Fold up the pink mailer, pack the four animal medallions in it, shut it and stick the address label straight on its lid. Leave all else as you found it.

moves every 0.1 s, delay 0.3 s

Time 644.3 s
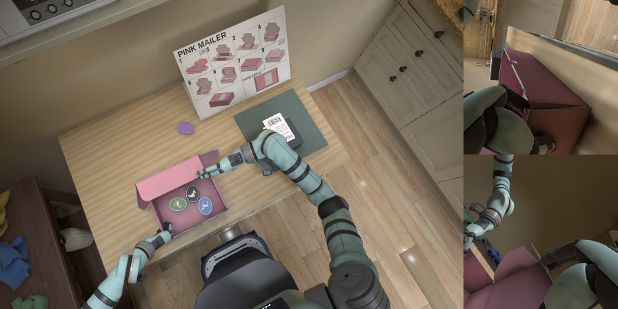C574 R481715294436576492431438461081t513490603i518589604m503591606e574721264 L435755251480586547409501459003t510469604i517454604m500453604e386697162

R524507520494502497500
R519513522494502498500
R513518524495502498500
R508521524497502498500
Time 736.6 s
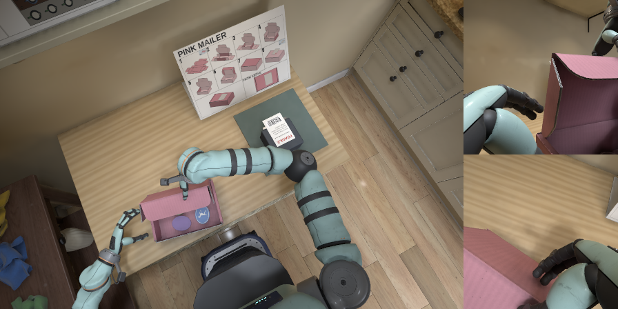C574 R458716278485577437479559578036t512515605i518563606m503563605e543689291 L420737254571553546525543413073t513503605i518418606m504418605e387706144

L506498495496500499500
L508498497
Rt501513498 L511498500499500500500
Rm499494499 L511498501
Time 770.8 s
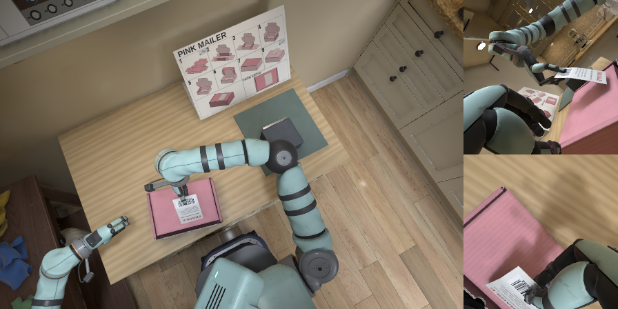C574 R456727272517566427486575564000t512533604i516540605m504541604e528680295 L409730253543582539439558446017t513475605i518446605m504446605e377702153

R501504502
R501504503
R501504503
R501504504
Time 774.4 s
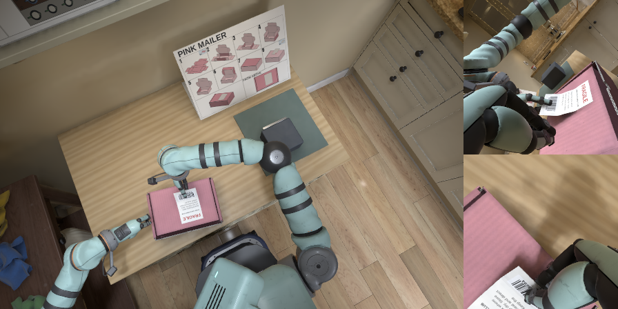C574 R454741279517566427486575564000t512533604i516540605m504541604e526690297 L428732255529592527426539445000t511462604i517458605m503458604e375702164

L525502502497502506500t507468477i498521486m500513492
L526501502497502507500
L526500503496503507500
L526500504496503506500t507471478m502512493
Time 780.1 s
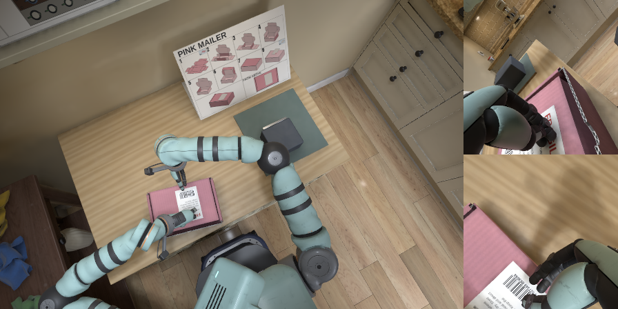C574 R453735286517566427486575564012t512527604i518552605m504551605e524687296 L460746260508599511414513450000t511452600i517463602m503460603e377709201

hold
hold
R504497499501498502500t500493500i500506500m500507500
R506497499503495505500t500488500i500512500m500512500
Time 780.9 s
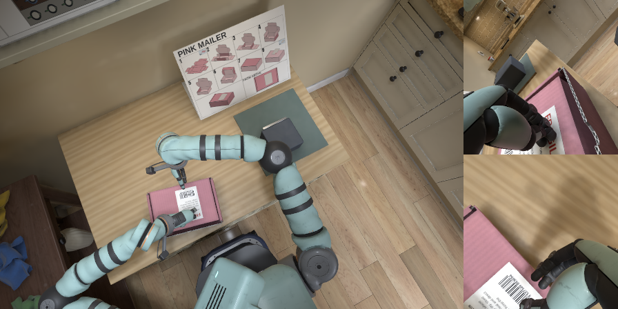C574 R454734287518569430479572566027t512519604i518559605m504560605e526687296 L460746260508599511414513450000t511452600i517463602m503460603e377709202

R509496498506492508500t500484499i500515499m500516500
R511495498506492508500
R511496498507492508500t500495499
R511496498507491509500
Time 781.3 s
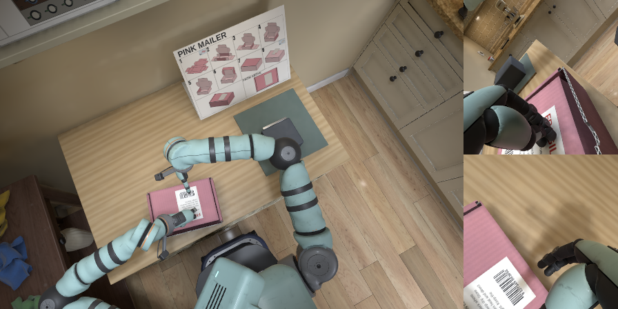C574 R457733287517577438465563569073t513497605i518583606m503582606e532687298 L460746260508599511414513450000t511451599i517463602m503460603e377709202

R511496498508490510500e520511506
R512496498508490509500
R513496498507490509500
R513496498508490510500
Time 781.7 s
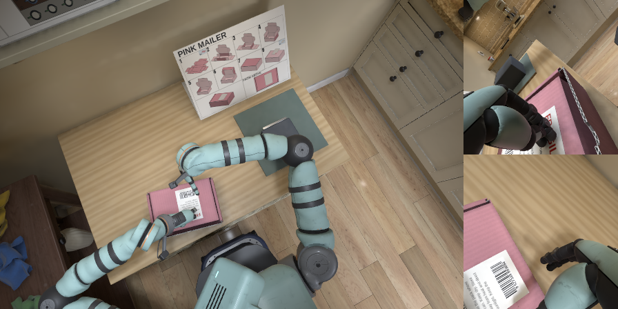C574 R461732287514585449448550569081t513490603i518589604m503590605e541688301 L460746260508599511414513450000t511451599i517464602m503460603e377709202

R513496497508490510500 L501502499
R513497497508490510500
R514500496508490510500 L500501499
R515504495508490510500
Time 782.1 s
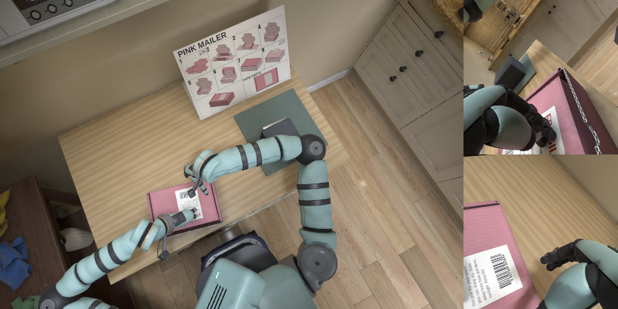C574 R466731286507592463432532566081t513490603i518589604m503590605e551692303 L460746260508599511414513450000t511451599i517464602m503460603e378709201

R515507495508490510500 Lt507476482
R515508494508489509500
R515508494508490509500
R515507494507490510500
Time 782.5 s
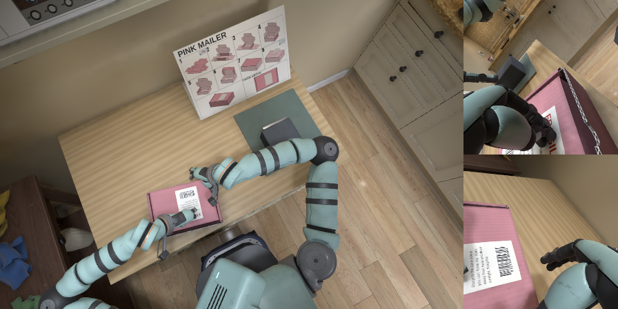C574 R472732285497597475419512557081t513490603i518589604m503590605e562698303 L460746260508599511414513450000t511451599i517464602m503460603e378709201

R515507495507490509500
R515508495507491509500
R514507495507491509500 L500502499
R514506496507492508500 Lt507477483
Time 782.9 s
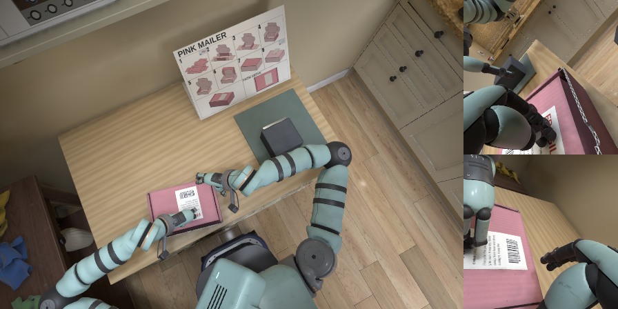C574 R478736283486598486410493543081t513490603i518589604m503590605e574706302 L460746260508599511414513450000t511450599i517464602m503460603e378709201

R512506496506492507500e524516488 L500501499m501509495
R510508496505492507500e521516488
R508511496505493507500 Lm501509495
R505514498505494506500 L500502499
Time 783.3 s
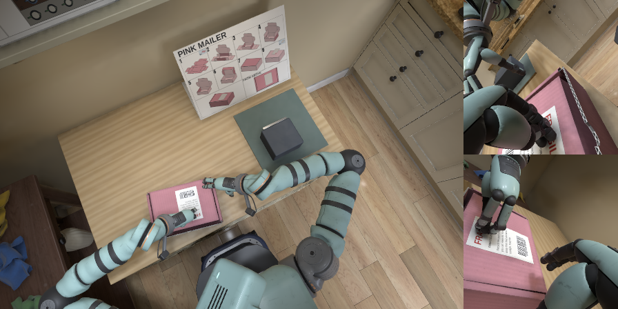C574 R484739282475597495407477530081t513490603i518589604m503590605e586712297 L460746260508599511414513450000t511450599i517464602m503460603e378709201

R503515499505495505500
R501515499504495505500 L500501499
R500509499
hold
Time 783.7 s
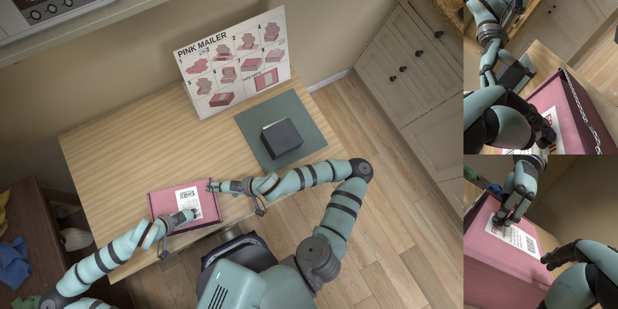C574 R487745281466594499408466518081t513490603i518589604m503590605e595719292 L460746261508599511414513450000t512451599i517464602m504463601e378709201

hold
hold
hold
hold
R499499499
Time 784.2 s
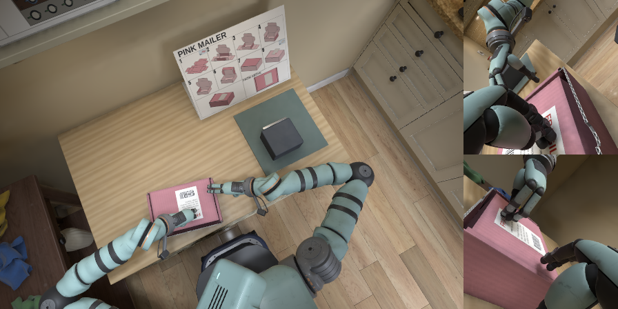C574 R487748281462593500408463514081t513490603i518589604m503590605e597723290 L460746261508599511414512450000t512451599i517464602m504463601e378709201

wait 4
R500500499
R500501499
R500501499
R500501499
R500502499
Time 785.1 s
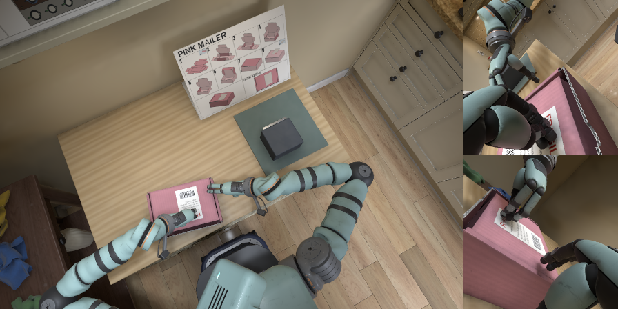C574 R486749281462593500408463514081t513490603i518589604m503590605e597723290 L460746261508599511414512450000t512451599i517464602m504463601e378709201

hold
R499501499
R499501499
R500501500 L500502499
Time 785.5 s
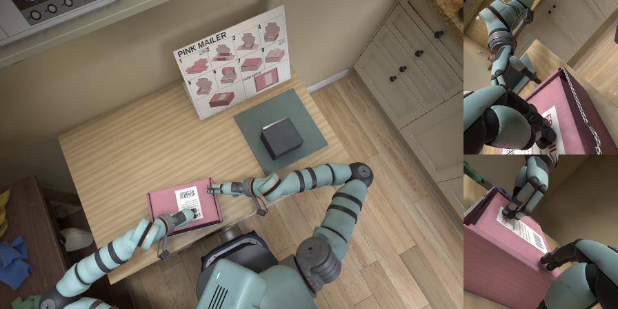C574 R486750281462593500408463514081t513490603i518589604m503590605e597724290 L460746261508599511414512450000t511451599i517464602m504463601e378709201

Rm500498500
hold
R499501499
Rm499497501 L500501498
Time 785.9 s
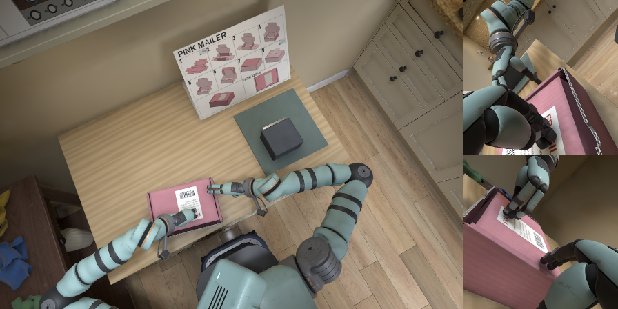C574 R486750281462592500408462514081t513490603i518589604m504591605e597724289 L460746261508599511414512450000t511451599i517464601m504463601e378709201

hold
hold
Rm499496502 L499501499
L498501503
R500502500 L498501508
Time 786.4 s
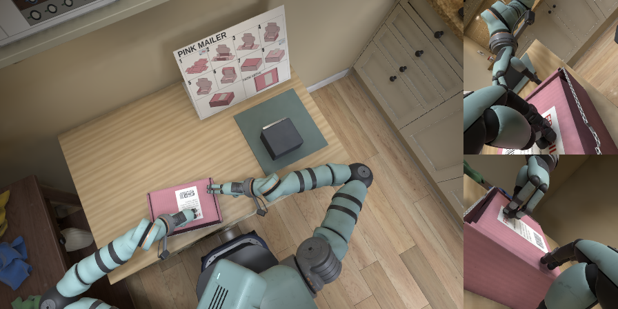C574 R486750281462592500409462514081t513490603i518589604m504591604e597725289 L460746260508599511414512450000t511450599i517464601m504463601e378709201

L497501511
Rm500495501 L497501511
R499501500 L497501511
Rm501494501 L497501512
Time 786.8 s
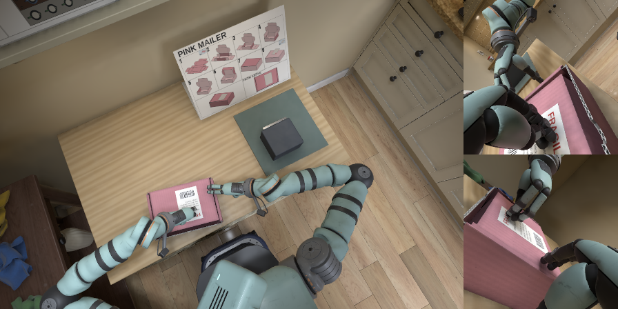C574 R486750281461592501409462514081t513490603i518589604m503591605e597725289 L459746263508599511414512450000t511450599i517465601m504463601e378710202

R500502499m501494501 L496501512
L497501511
Rm501493501 L497501511
L497501512
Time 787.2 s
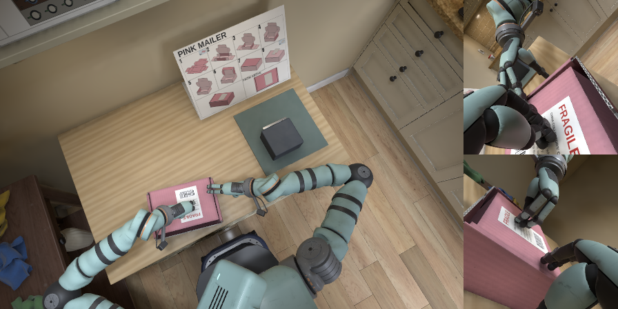C574 R486750281461592501409462514081t513490603i518589604m503591605e597725289 L458746268508599511414512450000t511450599i517465601m504463601e379710205

Rm502492502 L497501512i498515491
L497501512
R500501499m502492502 L497501513
Rm502491502 L497502513i498515490
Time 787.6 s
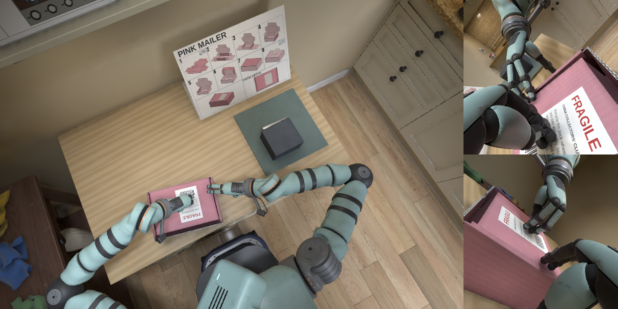C574 R486750281461592501409462514081t513490603i518589604m503592605e597725289 L457746273508599511414512450000t511450599i517465601m504464601e380711207

L497502512
R500502499 L499501511
Rm502490502 L503501509
L507501507
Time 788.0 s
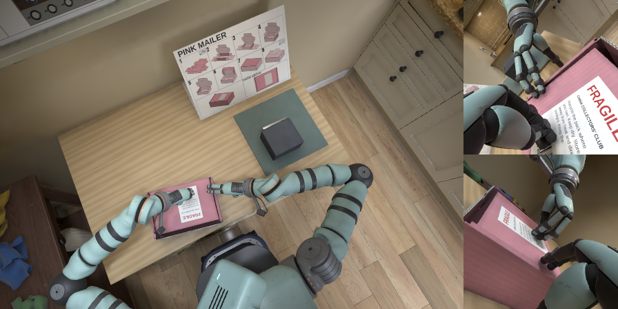C574 R486750281461592501409462514081t513490603i518589604m503591605e597725289 L456746278508599511414512450000t511450599i517466601m504463601e382711210

L510501503
R500501499 L511501499
Rm501490501 L509501494i499513492
Rm501490501 L507501491
